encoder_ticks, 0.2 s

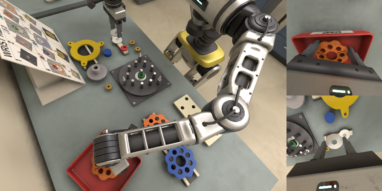R joints 101 47 -96 120 -83 88 -115, 372 -158 116, 0 0 -100, 12 -99 0, 53. L joints 81 37 -86 52 -95 84 24, 579 331 17, 0 0 -100, -16 99 0, 91. Torso joints 363. Base. Camera 547 384 566, -27 -37 -89, -89 45 8
3193,2583,951,3410,1103,3045,741,53,2965,2469,1071,2639,967,3002,2324,91,363,0,0,2048

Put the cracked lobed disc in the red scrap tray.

3193,2583,951,3410,1103,3045,741,43,2965,2469,1070,2640,966,3002,2325,106,363,0,0,2048
